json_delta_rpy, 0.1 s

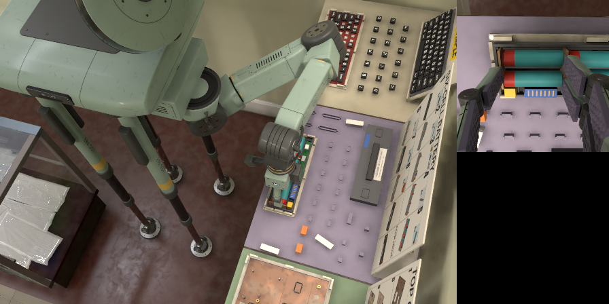R 492 -147 866, 0 0 -100, -1 100 0, 64. Camera 655 -615 1991, -26 41 -87, 94 32 -12

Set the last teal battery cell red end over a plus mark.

{"arm": {"rotation": {"roll": 0.0, "pitch": 0.3, "yaw": 0.0}, "grip": 0.65}}
